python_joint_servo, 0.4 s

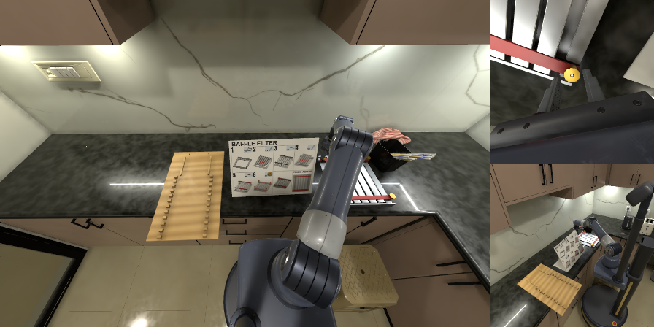R joints 28 77 32 0 71 113, 641 -308 76, 0 0 -100, -63 77 0, 36. Torso joints 575. Base. Head 0 52. Camera 17 152 787, 62 0 -78, 0 -100 0
arm.servo_j([0.488, 1.339, 0.556, 0.001, 1.245, 1.968])
arm.gripper.move(0.036)
torso.move(0.575)
base.move(0.000, 0.000, 0.000)
head.move(0.000, 0.899)

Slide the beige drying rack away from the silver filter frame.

arm.servo_j([0.488, 1.327, 0.558, 0.001, 1.256, 1.969])
head.move(-0.001, 0.898)
